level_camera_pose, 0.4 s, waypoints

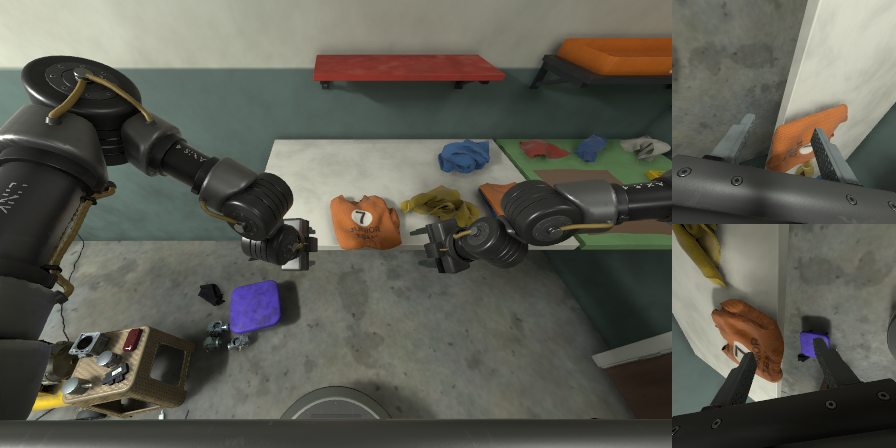R 215 502 360, -28 80 52, 26 59 -76, 68. L -66 503 362, 23 82 53, -1 -54 84, 68. Base. Head 0 49. Camera 1393, 0 75 66, 100 0 0
R554625340472580552526559424068 L484626341523582553499446584068 B500500500 E500500

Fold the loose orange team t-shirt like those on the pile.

R550635345460563567506574433078 L501635345537563568500427568078
